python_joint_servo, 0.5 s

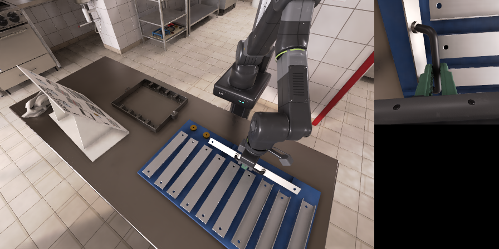R joints -30 48 73 0 60 -58, 581 231 936, -2 0 -100, 100 -3 -2, 11. Torso joints 480. Base. Camera 923 223 1510, -51 -37 -78, -57 82 -2
arm.servo_j([-0.530, 0.831, 1.275, 0.008, 1.049, -1.018])
arm.gripper.move(0.011)
torso.move(0.480)
base.move(0.000, 0.000, 0.000)

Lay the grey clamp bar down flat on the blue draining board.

arm.servo_j([-0.595, 0.737, 1.465, -0.138, 0.818, -0.859])
arm.gripper.move(0.000)
